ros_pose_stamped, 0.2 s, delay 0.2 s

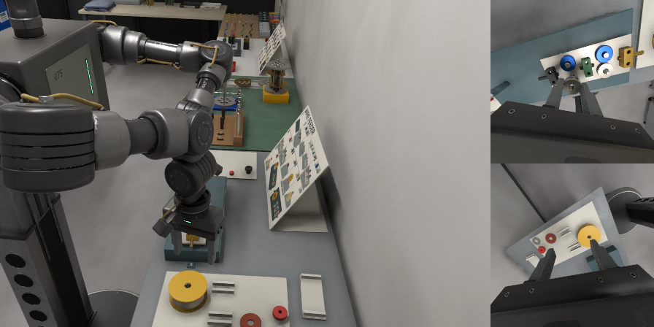R 485 -301 1113, 0 0 -100, -97 24 0, 66. L 403 44 970, 0 0 -100, -41 -91 0, 32. Camera 613 -855 1705, -5 84 -54, 100 8 4
right_pose: {position: {x: 0.4853, y: -0.3009, z: 1.1128}, orientation: {x: 0.615, y: -0.789, z: 0.000, w: 0.001}}
right_gripper: {position: 0.0663}
left_pose: {position: {x: 0.4028, y: 0.0444, z: 0.9704}, orientation: {x: 0.978, y: -0.208, z: -0.001, w: 0.000}}
left_gripper: {position: 0.0316}

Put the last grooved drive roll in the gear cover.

right_pose: {position: {x: 0.4852, y: -0.3009, z: 1.1128}, orientation: {x: 0.614, y: -0.789, z: 0.000, w: 0.001}}
left_pose: {position: {x: 0.4030, y: 0.0442, z: 0.9653}, orientation: {x: 0.978, y: -0.208, z: -0.001, w: 0.001}}
left_gripper: {position: 0.0268}
